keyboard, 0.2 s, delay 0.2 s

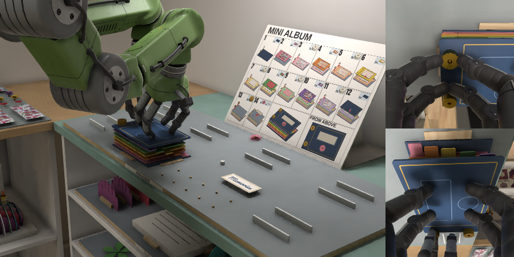R -76 394 1175, -21 93 30, -82 0 -57, 36, tips 18 -26 146, 18 26 147, -18 26 147, -18 -26 147. L -126 395 1276, -6 100 -4, 56 0 -83, 15, tips 19 15 147, 18 -16 147, -18 -7 143, -18 5 142. Base. Camera 1277, 0 32 95, 100 -1 0

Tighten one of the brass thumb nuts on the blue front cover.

R> z2 L> d1 r1 w6 e22 x15 thumb 0 2 1 index 0 -3 2 middle 0 -3 1 ring 0 3 2
